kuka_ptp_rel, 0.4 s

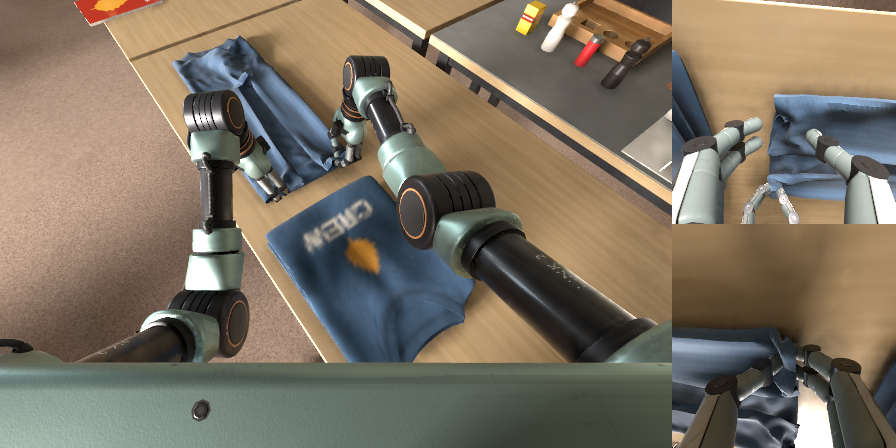R joints 55 -18 35 0 -86 159, 653 -9 797, 4 20 -98, -81 -57 -15, 0, tips 0 -8 143, 12 9 144, -12 8 145. L joints 23 -9 97 3 -110 -140, 551 144 827, 17 -19 -97, 80 60 2, 48, tips 0 33 146, 12 -32 147, -12 -32 147. Torso joints 652. Base. Head 0 60. Camera 119 0 1396, 50 0 -87, 0 -100 0

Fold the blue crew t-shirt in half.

R: PTP_REL {A1 -0.03, A2 0.00, A3 0.06, A4 0.00, A5 -0.03, A6 -0.01}
L: PTP_REL {A1 0.51, A2 0.05, A3 -0.78, A4 -0.20, A5 -0.03, A6 -0.02}
L: GRIP(52.5)
